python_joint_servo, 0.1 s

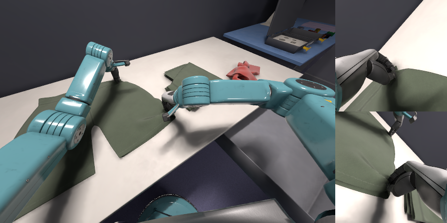R joints 90 34 -82 124 -137 83 -111, 505 -58 816, 1 0 -100, 94 34 1, 0, tips 16 44 120, 20 58 124, 4 59 123. L joints 78 5 -27 55 6 -79 34, 763 192 816, 2 1 -100, -96 -29 -3, 0, tips 16 -45 120, 21 -60 124, 4 -59 123. Torso joints 157. Base. Head -8 52. Camera 211 -10 1201, 61 -8 -79, -14 -99 0
right.servo_j([1.567, 0.589, -1.430, 2.167, -2.391, 1.444, -1.934])
right.gripper.move(0.000)
right.move_thumb(0.016, 0.044, 0.120)
right.move_index(0.020, 0.058, 0.124)
right.move_middle(0.004, 0.059, 0.123)
left.servo_j([1.357, 0.088, -0.469, 0.954, 0.099, -1.378, 0.602])
left.gripper.move(0.000)
left.move_thumb(0.016, -0.045, 0.120)
left.move_index(0.021, -0.060, 0.124)
left.move_middle(0.004, -0.059, 0.123)
torso.move(0.157)
base.move(0.000, 0.000, 0.000)
head.move(-0.138, 0.908)

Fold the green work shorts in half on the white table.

right.servo_j([1.567, 0.586, -1.431, 2.156, -2.391, 1.440, -1.938])
right.move_thumb(0.018, 0.060, 0.113)
right.move_index(0.020, 0.044, 0.119)
right.move_middle(0.004, 0.053, 0.121)
left.servo_j([1.349, 0.090, -0.470, 0.965, 0.100, -1.385, 0.603])
left.move_thumb(0.018, -0.059, 0.114)
left.move_index(0.020, -0.045, 0.119)
left.move_middle(0.005, -0.054, 0.122)
